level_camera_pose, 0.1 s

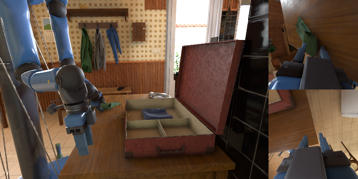R -161 289 418, 9 100 0, 0 0 -100, 40. L -228 353 958, 15 70 69, -15 71 -69, 50. Base. Camera 388, -1 24 97, 100 2 0
R460572354509600500500500400040 L443588490515570569485571431050 B500500500

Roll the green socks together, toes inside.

L443588490515571569485571431050
